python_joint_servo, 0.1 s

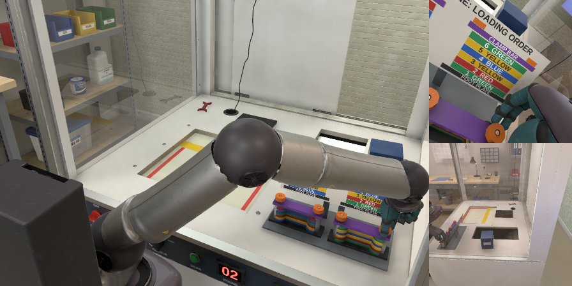R joints 80 45 35 73 6 43 -56, 454 -473 88, 0 0 -100, 99 -12 0, 23, tips 15 27 125, 23 65 126, 6 65 125, -10 40 66, -21 39 60. Torso joints 604. Base. Camera -337 -417 693, 78 40 -49, 46 -89 1
arm.servo_j([1.400, 0.787, 0.618, 1.275, 0.105, 0.754, -0.970])
arm.gripper.move(0.023)
arm.move_thumb(0.015, 0.027, 0.125)
arm.move_index(0.023, 0.065, 0.126)
arm.move_middle(0.006, 0.065, 0.125)
arm.move_ring(-0.010, 0.040, 0.066)
arm.move_little(-0.021, 0.039, 0.060)
torso.move(0.604)
base.move(0.000, 0.000, 0.000)

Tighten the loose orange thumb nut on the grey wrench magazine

arm.servo_j([1.287, 0.685, 0.455, 1.383, 0.103, 0.581, -0.658])
arm.gripper.move(0.005)
arm.move_thumb(0.017, 0.046, 0.118)
arm.move_index(0.022, 0.058, 0.123)
arm.move_middle(0.006, 0.058, 0.122)
arm.move_ring(-0.010, 0.040, 0.063)
arm.move_little(-0.021, 0.039, 0.057)
